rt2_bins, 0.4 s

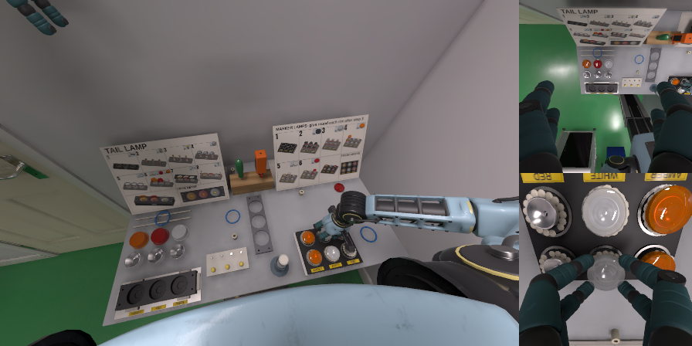R 274 -298 65, 0 0 -100, 0 100 0, 26, tips 19 -20 131, 19 22 131, -19 23 131, -19 -22 131. L 489 285 647, 0 0 -100, 0 -100 0, 112, tips 19 66 131, 19 -66 131, -19 -66 131, -19 66 131. Base. Head -10 54. Camera 125 -14 716, 58 -11 -81, -18 -98 0

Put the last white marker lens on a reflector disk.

0 128 128 120 128 128 128 229 128 128 128 128 128 128 128 128 128 128 128 128 128 128 128 128 128 128 0 128 128 128 128 128 128 128 128 128 128 128 128 128 128 128 128 128
